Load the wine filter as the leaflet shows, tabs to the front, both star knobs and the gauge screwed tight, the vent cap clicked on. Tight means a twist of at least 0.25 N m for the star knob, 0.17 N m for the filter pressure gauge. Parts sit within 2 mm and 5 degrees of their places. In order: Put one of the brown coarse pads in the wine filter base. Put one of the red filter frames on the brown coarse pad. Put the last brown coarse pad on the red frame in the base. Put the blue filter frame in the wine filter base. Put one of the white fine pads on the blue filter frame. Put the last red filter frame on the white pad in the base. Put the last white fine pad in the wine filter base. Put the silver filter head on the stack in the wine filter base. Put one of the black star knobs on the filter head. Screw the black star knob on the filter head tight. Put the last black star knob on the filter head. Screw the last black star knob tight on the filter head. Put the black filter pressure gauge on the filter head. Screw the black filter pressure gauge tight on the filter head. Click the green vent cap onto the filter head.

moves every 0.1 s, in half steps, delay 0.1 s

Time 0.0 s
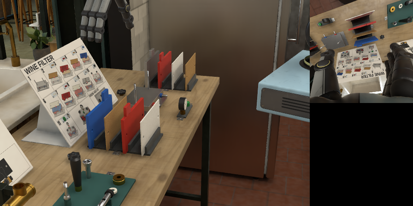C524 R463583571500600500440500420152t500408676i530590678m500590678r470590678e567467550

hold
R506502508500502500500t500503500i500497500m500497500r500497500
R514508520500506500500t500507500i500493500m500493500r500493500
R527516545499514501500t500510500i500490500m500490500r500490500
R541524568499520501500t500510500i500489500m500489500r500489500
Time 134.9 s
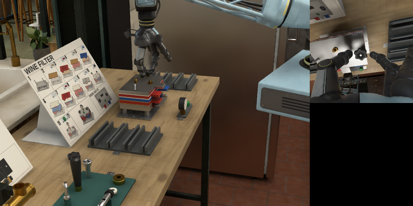C524 R489646654499600500539500592050t500462676i530625657m500535678r470625657e502539545

R500498500500412500500
R500500500501412499500e509478511
R499498501500410500500
R500500497500410500500e512476513
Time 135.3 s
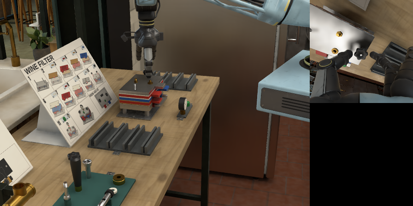C524 R489646654499600500477500597050t500462676i530625657m500535678r470625657e504533547

R500500500500410500500
R500500500501408499500e513476512
R500498500500408500500
R500500500500408500500e515474516
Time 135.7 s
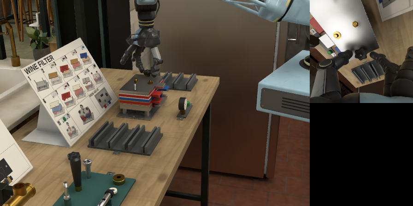C524 R489646654499600500423499563050t500462676i530625657m500535678r470625657e507528550

R500498500500408500500
R500500497500408500500e516474515
R501498499500408500500
R501500499500406500500e519472517
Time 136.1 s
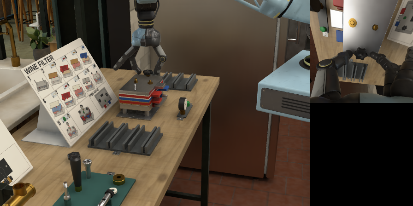C524 R489646653499600500400499503050t500462676i530625657m500535678r470625657e511522554

R500498500500408500500
R500500500500414500500e518476519
R500498500500426500500
R500500500500456500500
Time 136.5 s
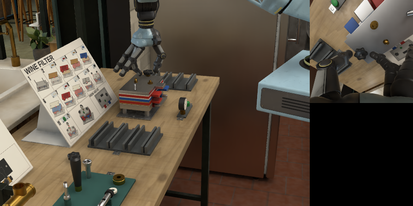C524 R489646653499600500418499443050t500462676i530625657m500535678r470625657e515516558

R500500500500484500500
hold
hold
hold
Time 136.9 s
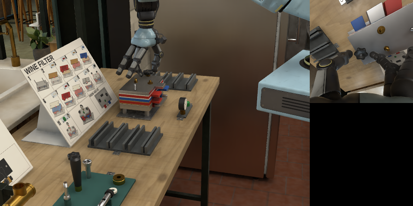C524 R489646653500600500426499433050t500462676i530625657m500535678r470625657e516516559

Rt500504500m500497500
Rt500505500m500496500
Rt500505500m500496500
Rt500505500m500496500
Rt500505500m500496500
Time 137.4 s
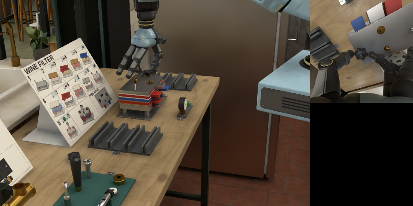C524 R489646653500600500426499433041t500467676i530625657m500531678r470625657e516516559

Rt500505500m500496500
Rt500505500m500496500
Rt500500499m500496500
Rt500499500m500496501
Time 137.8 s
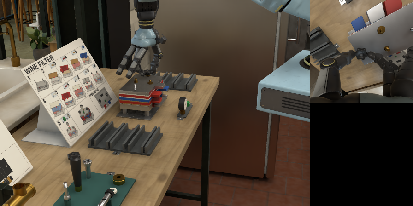C524 R489646653500600500426499433034t500470676i530625657m500527678r470625657e516516559

Rt500502500m500499500
Rt500515496i500496504m500482494r500497503
Rt500527490i500493506m500466484r500493506
Rt500533486i500493506m500457477r500493506
R499498499t500531486i500492506r500492506
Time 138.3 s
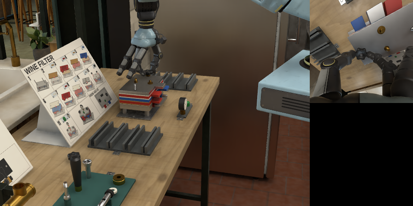C524 R489646653500600500426500433029t500473675i530619662m500525677r470619662e516516559

R499498499500518500500t500531486i500492506m500457477r500492506
R499498499500548500500i500492506r500492506e486516482
R499498499500576500500i500492505r500492505
R499498499500590500500i500492505r500492505e477530474
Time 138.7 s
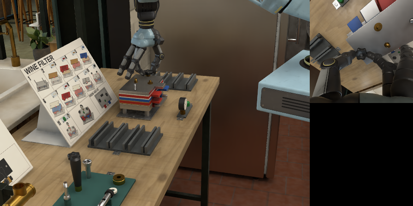C524 R489646653500600500410499457028t500473675i530611668m500524677r470610668e514518557

R500498500500594500500i500492505r500492505
R500498500500594500500i500492505r500492505e477530474
R499498501500594500500i500492504
R499498501500592500500e479532479
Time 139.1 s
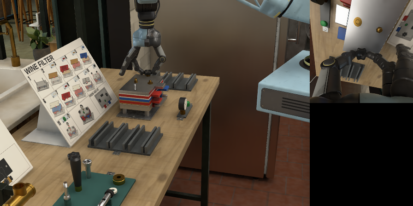C524 R489646653499600500403499522028t500473675i530601674m500525677r470601674e509525552

R499498501500592500500
R499498501500592500500i500496501
R500498500500592500500e483530483
R500498500500592500500
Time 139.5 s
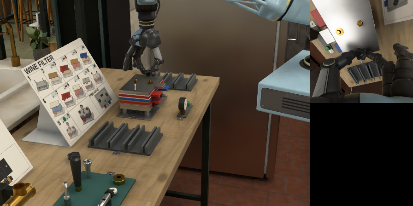C524 R489646653499600500436499577028t500473675i530595676m500525677r470600675e506530549

R500498503500592500500e485530484
R501498501500590500500
R501498501500588500500e487530488
R501498501500588500500
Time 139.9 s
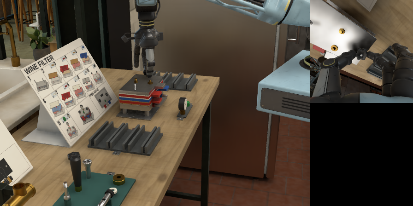C524 R489646653499600500495500600028t500473675i530594676m500525677r470600675e503536546

R501498501500590500500e488528489
R501498501500590500500
R501498501500588500500e491524492
R501498501500588500500e491526492
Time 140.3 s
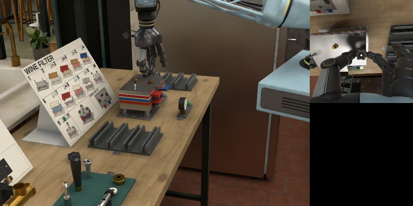C524 R489646653499600501555500584028t500473675i530594676m500525677r470600675e501541543

R501498501500588500500
R501498501499590501500e493524493
R503498500499590501500
R503498500500588500500e493524493
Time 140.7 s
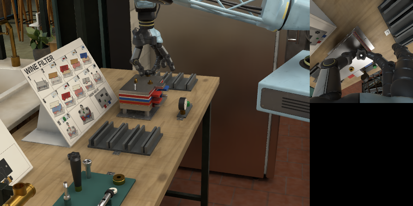C524 R489646653499600500594501535028t500473675i530594676m500525677r470600675e499546542

R503498500500588500500
R503498500500588500500e494522495
R503498500500590500500
R503498500500590500500e494522495
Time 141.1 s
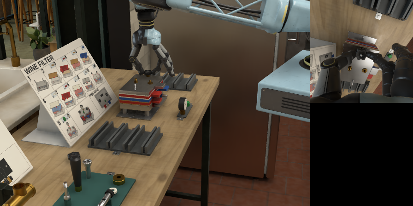C524 R489646653500600501596500473028t500473675i530594676m500525677r470600675e498551540

R503498500500588500500
R503498500500586500500e496518496
R503498500501586501500
R503498500501584501500e497516495
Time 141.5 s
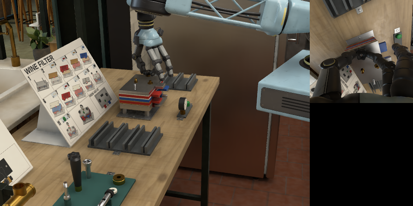C524 R489646653500600501563500422028t500473675i530594676m500525677r470600675e497554540

R501498499499582501500e497518497
R501498499500568500500
R501498499500538500500
hold
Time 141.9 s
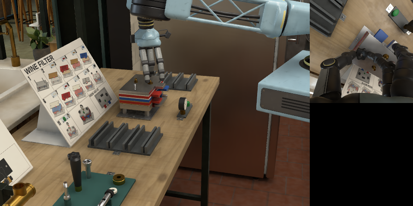C524 R489646653500600500522500402028t500473675i530594676m500525677r470600675e496557539

hold
Rt500526490m500462482
Rt500511496m500483494
Rt500499500m500500501
Rm500501500
hold
Rt500500499m500501499
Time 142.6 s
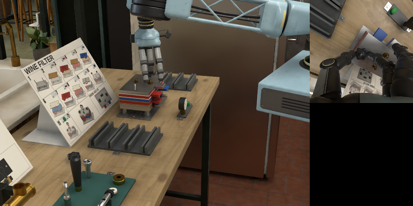C524 R489646653500600500522500402034t500470676i530594676m500527677r470600675e497557539

Rt500499500i500502499m500502500r500502499
Rt500495500i500509496m500506500r500507496
Rt500491500i500519490m500508500r500514491
Ri500517490r500513491
Rt500496500i500516489m500504500r500513491
Ri500513491r500513490
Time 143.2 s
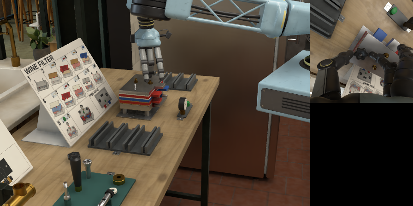C524 R489646653500600500522500402049t500462676i530611667m500534678r470612667e497557539

Ri500511492r500510492
R501500501500476500500
R501500501500446500500i500502498e501492501
R501498501500424500500i500502498r500502498
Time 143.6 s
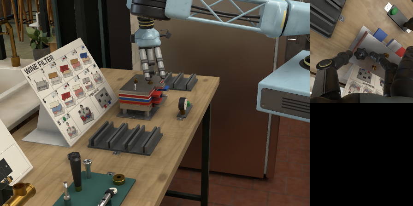C524 R489646653500600500532500405049t500462676i530623659m500535678r470623659e497556539

R500500500500416500500i500503497e503486500
R500500500500414500500
R501500501500414500500r500503497e503488503
R501498501500414500500
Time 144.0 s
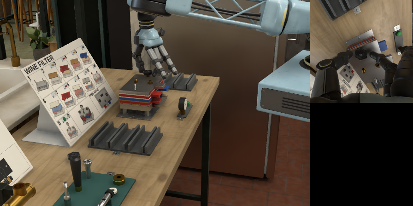C524 R490646653500600500580500439049t500462676i530622659m500535678r470622659e497552540

R500500500500412500500i500504496e504482501
R500498500500412500500e504482504
R500500500500412500500
R500500500500412500500e506480505
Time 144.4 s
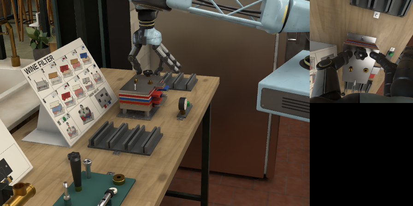C524 R490646653500600500600500497049t500462676i530622659m500535678r470622659e498548541

R500498500500412500500
R500500500500412500500e506482505
R499498501500412500500
R501500501500412500500e506480508
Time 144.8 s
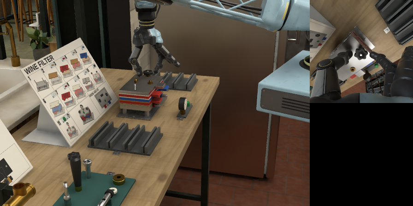C524 R489646653499600500582501557049t500462676i530622659m500535678r470622659e500544543

R500498500500410500500
R500500500500410500500e507478507
R500498500500412500500
R500502500500412500500e509480508
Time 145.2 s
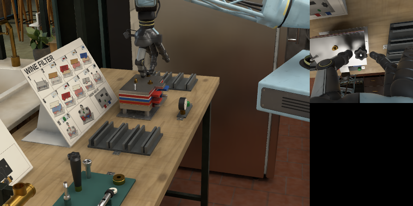C524 R490646653499600500532500595049t500462676i530622659m500535678r470622659e502539545

R499498501500412500500
R500500500500412500500e510478509
R500498500500412500500
R501500499500410500500e512474511
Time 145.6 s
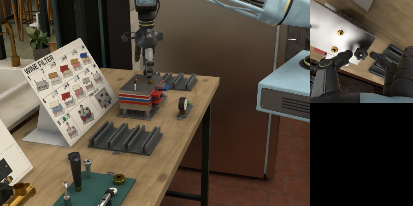C524 R489646654499600500471500596049t500462676i530622659m500535678r470622659e504534547

R499498499500408500500
R500500500500408500500e513474512
R500500500500408500500
R500500500501408499500e515474513
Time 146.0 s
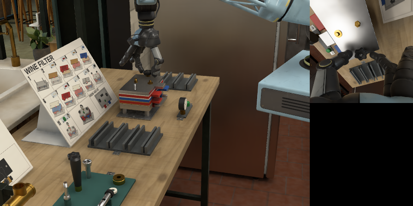C524 R489646653499600500419500558049t500462676i530622659m500535678r470622659e507528550

R499498499500408500500
R500500497500408500500e516472515
R500498500500410500500
R501500499500408500500e518474516
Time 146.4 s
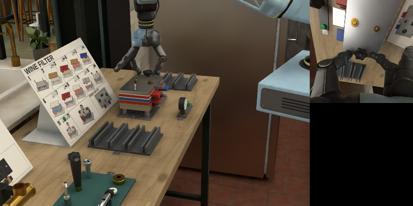C524 R489646653500600500400500496049t500462676i530622659m500535678r470622659e511522554

R500498500500410500500
R503500500500416500500
R499498499500436500500e515480513
R501500499500466500500
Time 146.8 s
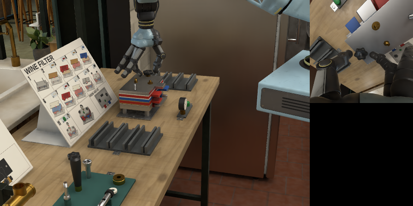C524 R489646653500600500420500439049t500462676i530622659m500535678r470622659e515517558

R499500499
hold
hold
Rt500503500i500503498m500498500r500503497
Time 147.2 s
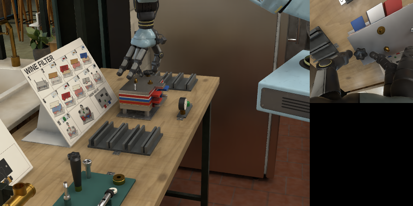C524 R489646653500600500426500433049t500462676i530622659m500535678r470622659e515517558

Rt500505500m500496500
hold
Rt500505500m500496500r500503497
Rt500505500m500496500
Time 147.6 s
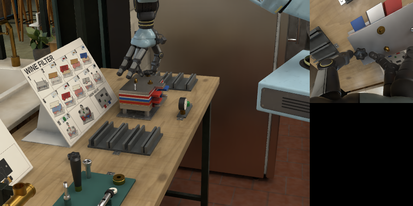C524 R489646653500600500426500433042t500466676i530624657m500532678r470621660e515517558

hold
Rt500505500m500496500
Rt500499500m500496500
Rm500496501
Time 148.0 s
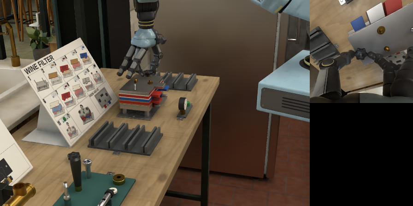C524 R489646653500600500426500433034t500470676i530625657m500527677r470621660e515517558

Rm500496501
R500500500500514500500t500505499i500499501m500495499
R501500501500542500500t500518495i500494505m500478491r500501499
R501500501500570500500t500529489i500493506m500463481r500497503e482524481
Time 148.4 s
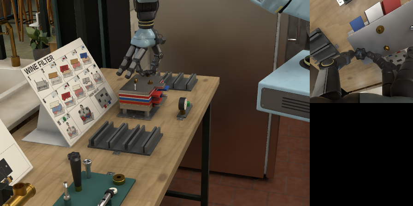C524 R489646653500600500418500442031t500470676i530623658m500524678r470621661e514517557

R501500501500586500500t500531487i500492506m500457476r500493505
R500500500500590500500t500531487i500492506m500456476r500492506e476532476
R500498500500592500500i500492506r500492506
R501498501500592500500i500492505r500492505e479532479
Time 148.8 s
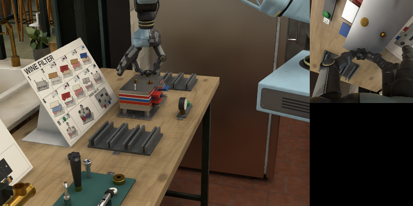C524 R489646653499600500400499501028t500472675i530614666m500524677r470613667e510523553

R501498501500592500500i500492505r500493505
R501498501500592500500i500492505r500496503
R501498501500592500500i500492505r500496503e483528483
R501498501500592500500i500492505r500500499
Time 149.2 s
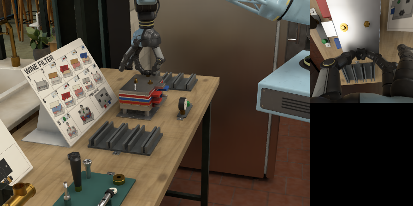C524 R489646653499600500421499562028t500472675i530604671m500524677r470606671e506529550

R501498501500592500500i500492504e483532483
R501498501500592500500
R501498501500592500500e486528485
R503498500500590500500i500497501
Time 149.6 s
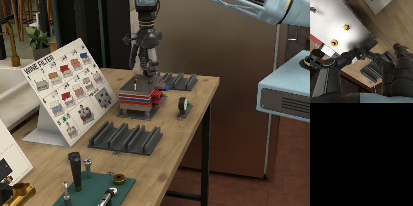C524 R489646653499600500475500597028t500472675i530597675m500524677r470602674e503535547

R503498500500590500500e488528487
R503498500500590500500
R503498500500588500500e488530489
R503498500500588500500
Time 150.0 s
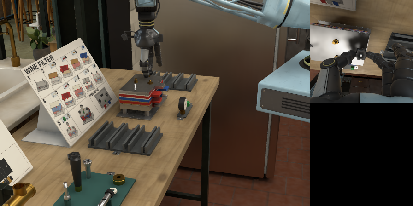C524 R489646653499600501537500593028t500472675i530595676m500524677r470601674e501541544

R503498500500588500500e491524492
R501498499500590500500
R501498499500590500500e493522493
R501498499500588500500e493524493
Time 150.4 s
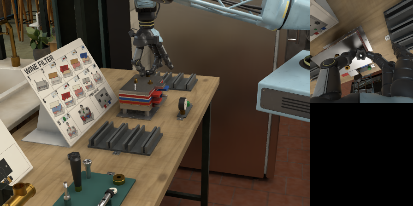C524 R490646653499600501585500553028t500472675i530595676m500524677r470601674e499545542

R501498499499588501500e493526493
R501498499499588501500
R501498499500590500500e494520495
R501498499500588500500
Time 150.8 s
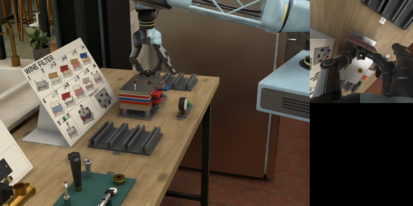C524 R490646653500600500600500492028t500472675i530595676m500524677r470601674e498550541

R501498499500586500500e495518493
R501498499500586500500
R500498500500586500500e495522493
R500498500501586501500
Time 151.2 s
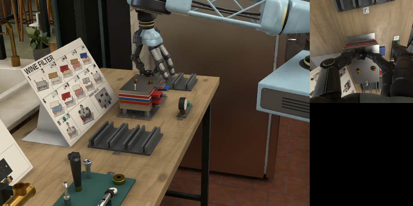C524 R490646653500600500577500436028t500472675i530595676m500524677r470601674e497554540

R500498500501586501500e496518496
R500498500500584500500
R500498500500576500500e497516497
R500498500500550500500
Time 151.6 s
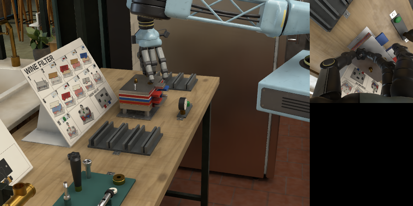C524 R489646653500600500529500404028t500472675i530595676m500524677r470601674e496557539

hold
hold
R500498500501500501500
hold
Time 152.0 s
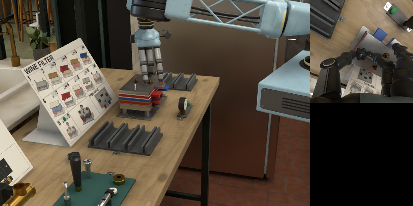C524 R489646653500600500520500402028t500472675i530595676m500524677r470601674e496557539

hold
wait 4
Rt500518494m500474490r500504498
Rt500502500m500497500r500501500
Rt500499500m500500501
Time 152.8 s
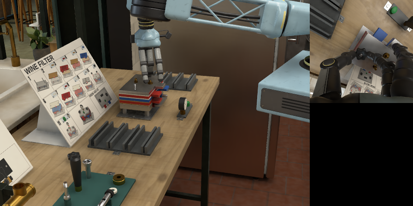C524 R489646653500600501520501402029t500472675i530595676m500524678r470602674e496557539

R500498500m500500499
Rt500499499m500500499
Rm500500499
Rt500496500i500506497m500505500r500506497
Rt500491500i500517491m500510500r500509495
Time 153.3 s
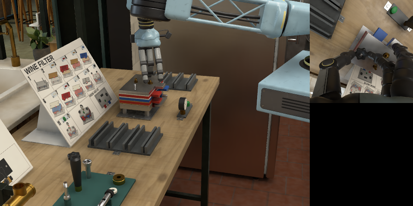C524 R489646653500600501520501402034t500469675i530595676m500527678r470600675e496557539

Rt500491500i500520489m500510500r500513491
Rt500495500i500519488m500506500r500516488
Ri500514490m500501500r500511492
Ri500510492r500510492
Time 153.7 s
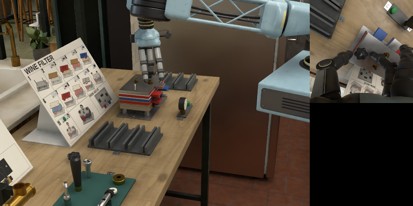C524 R489646653500600501520501402051t500462675i530616664m500536678r470612668e496557539

R501500501500486500500r500506495
R501500501500458500500i500504497r500506494e502492504
R501498501500432500500r500506494e502490504
R500500500500418500500
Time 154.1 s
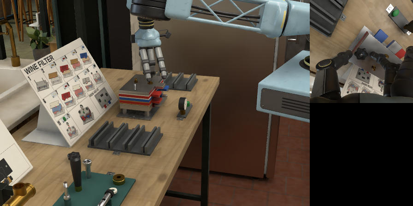C524 R490646653500600501538501408050t500462675i530625657m500536678r470620661e497556539

R500500500500414500500e503484505
R500500500500414500500
R501500501500414500500i500502498r500501500e503488505
R500498500500412500500
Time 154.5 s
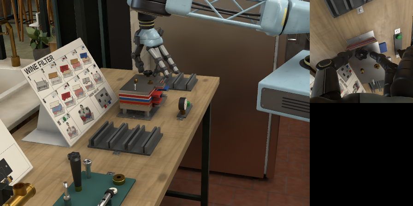C524 R489646653499600501584501446050t500462675i530623659m500536678r470624657e497552540

R500500500500412500500e504484504
R500498500500412500500
R501500499501412499500e504482504
R500498500500412500500
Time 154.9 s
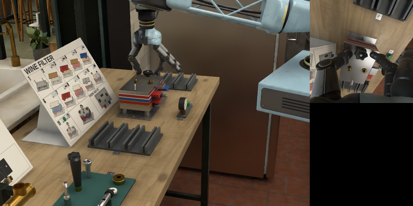C524 R490646653499600500600501506050t500462675i530623659m500536678r470625657e499548541

R500500500500412500500e506480505
R501500501500412500500e505484507
R500500500501412499500
R500498500500412500500e507478507
